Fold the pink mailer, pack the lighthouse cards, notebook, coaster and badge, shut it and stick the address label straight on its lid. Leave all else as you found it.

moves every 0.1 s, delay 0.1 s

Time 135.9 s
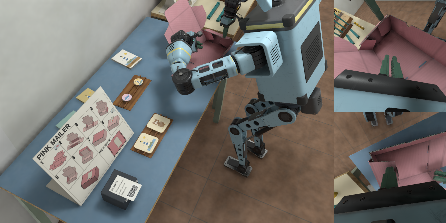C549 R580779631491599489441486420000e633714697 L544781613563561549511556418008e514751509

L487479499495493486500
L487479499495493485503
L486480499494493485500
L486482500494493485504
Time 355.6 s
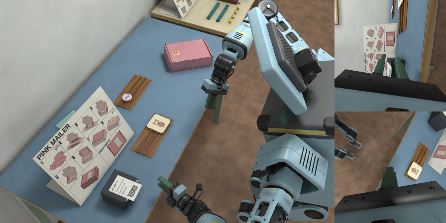C549 R539766481472589464411462475000e603692555 L484785400431515571502598481030e545728305

L485506481507486502503
L485506481507486502500
L485506481507485502500
L486506481507485502500
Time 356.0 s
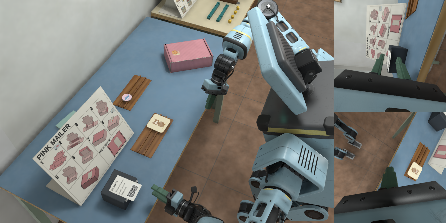C549 R539766481472589464411462475000e603692555 L477787391417506556502600492033e544733306

L487506481507487502500
L492504488504492502500
L497501496501497501505
L499500500500499500500
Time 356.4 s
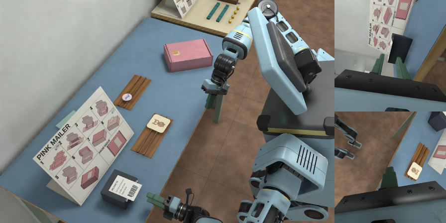C549 R539766481472589464411462475000e603692555 L473789385410500543500600500033e543738308

hold
L500500501500500500497
L500500500
hold
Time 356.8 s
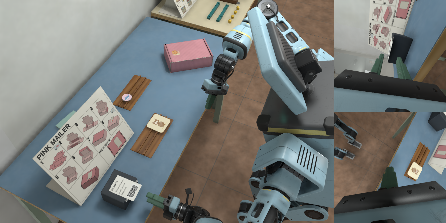C549 R539766481472589464411462475000e603692555 L473789385409500542500600500035e543738308

hold
hold
L496500502500500500497
L491500503500500500493
L489499504
